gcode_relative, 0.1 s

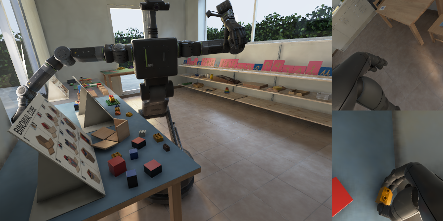R 194 -774 758, 0 1 -100, 99 -11 0, 29, tips 15 23 124, 24 67 126, 6 68 125, -10 40 66, -22 39 60. L 375 340 1128, 0 0 -100, -100 0 0, 96, tips 15 12 123, 21 -106 124, 4 -106 125, -13 -107 122, -28 -104 102. Base. Camera 1215 -197 1146, -92 19 -34, 23 97 -6

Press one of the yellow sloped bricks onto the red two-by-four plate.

T1 G91 G1 X-8.1 Y0.1 Z12.4 A0.0 B0.0 C-2.0 S14.4
T1 M100 (thumb) 0.0 8.0 -0.8
T1 M100 (index) 0.1 -4.8 -0.8
T1 M100 (middle) 0.0 1.2 -0.8
T1 M100 (little) -0.2 0.0 -1.1
